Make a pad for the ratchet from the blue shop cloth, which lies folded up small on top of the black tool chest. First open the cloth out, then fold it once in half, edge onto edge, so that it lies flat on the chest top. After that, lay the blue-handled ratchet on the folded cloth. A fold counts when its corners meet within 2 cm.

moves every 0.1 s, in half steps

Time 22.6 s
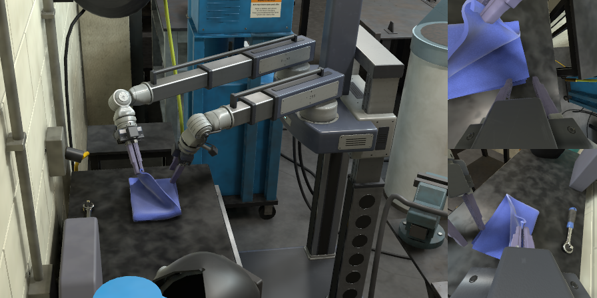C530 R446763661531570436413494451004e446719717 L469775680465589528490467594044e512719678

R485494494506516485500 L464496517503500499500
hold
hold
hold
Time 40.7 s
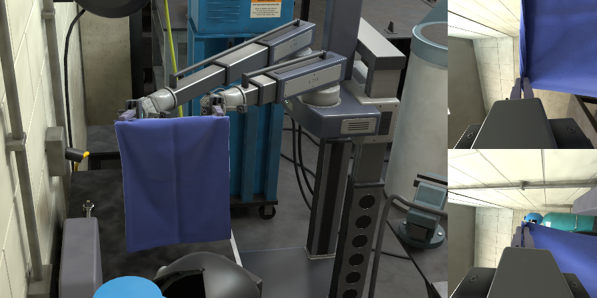C530 R445684596490468406505594467004e467704675 L507684606510468406496594467004e521704681

hold
R497510516507490505500 L499510517506494496500
R494528533516478509500 L496524533514488493500
R487542553521472511500 L491540555521488492500
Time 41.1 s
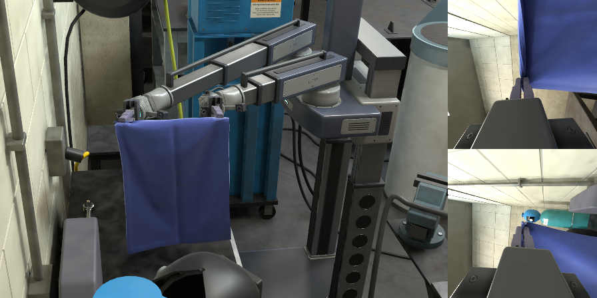C530 R445686598497472404505596472004e462704679 L507686609513472405499596472004e519704684

R487548569524472510500 L489550569525490493500
R488554582526478509500 L488558582529494499500
R486562592529484508500 L486562592530496502500
R484566596532490507500 L486566597531498505500
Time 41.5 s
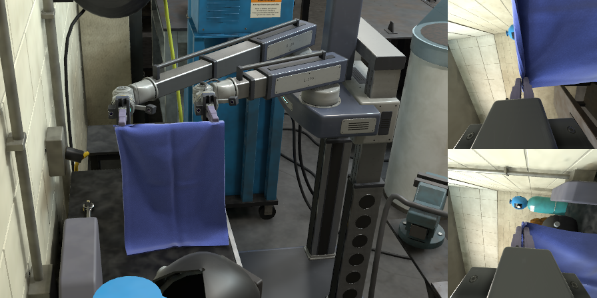C530 R442697614514489402501599490004e451704694 L504698625517490402502600490004e516704699

R483574599534494506500 L485572598533500506500
R484576596535496505500 L486574597534500506500
R485578594537498505500 L486576592534500506500
R487580590536500507500 L485580589536500507500
